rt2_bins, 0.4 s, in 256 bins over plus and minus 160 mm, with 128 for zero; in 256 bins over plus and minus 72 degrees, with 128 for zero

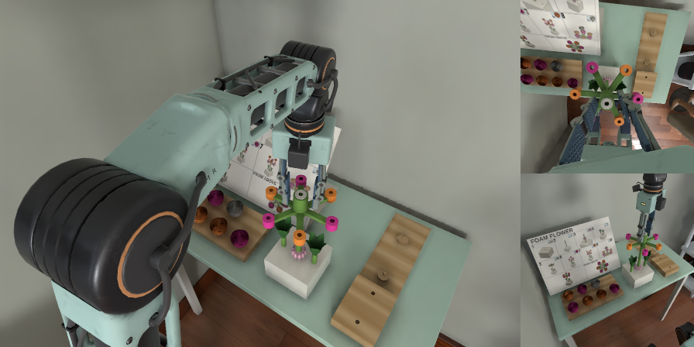R 477 64 294, 0 0 -100, 35 -94 0, 46. Base. Camera 84 -157 842, 53 43 -73, 58 -81 -6

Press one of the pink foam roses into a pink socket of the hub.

0 128 132 147 128 129 131 170 128 128 128
